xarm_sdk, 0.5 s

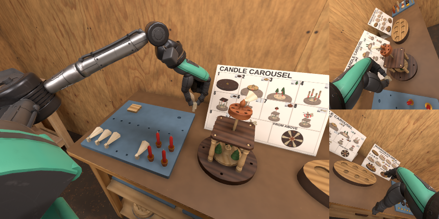R 382 -415 332, 25 0 -97, 97 0 25, 96, tips 15 -12 123, 21 106 124, 4 106 125, -13 107 122, -28 104 102. L 472 222 252, 0 2 -100, -68 73 1, 0, tips 15 -37 124, 16 -58 125, 7 -45 63, -10 -42 56, -22 -42 51. Base. Head 36 32. Camera 108 53 509, 64 50 -58, 59 -80 -5
right.set_servo_cartesian([381.9, -415.0, 332.1, 165.3, 0.3, 90.1])
right.set_gripper_position(850)
right.move_thumb(15.0, -12.0, 123.1)
right.move_index(21.1, 105.6, 124.2)
right.move_middle(4.0, 106.2, 125.3)
right.move_ring(-12.5, 106.7, 121.6)
right.move_little(-28.1, 104.4, 102.2)
left.set_servo_cartesian([471.8, 222.2, 251.9, 179.3, 0.5, -136.9])
left.set_gripper_position(3)
left.move_thumb(14.8, -36.5, 123.7)
left.move_index(15.8, -58.3, 125.2)
left.move_middle(6.9, -45.5, 62.6)
left.move_ring(-10.0, -42.4, 56.0)
left.move_little(-22.0, -42.2, 50.8)
base.move(0.0, 0.0, 0.0)
head.move(36.5, 31.9)

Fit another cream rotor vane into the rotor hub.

right.set_servo_cartesian([381.9, -415.1, 332.1, 165.3, 0.2, 90.1])
left.set_servo_cartesian([534.7, 127.3, 286.4, 178.9, 1.5, -128.7])
left.set_gripper_position(0)
left.move_thumb(16.0, -48.4, 119.5)
left.move_index(17.6, -45.5, 120.6)
left.move_middle(6.9, -44.7, 63.3)
left.move_ring(-10.5, -41.9, 56.7)
left.move_little(-21.6, -42.2, 50.7)
base.move(-0.1, 0.0, 0.0)
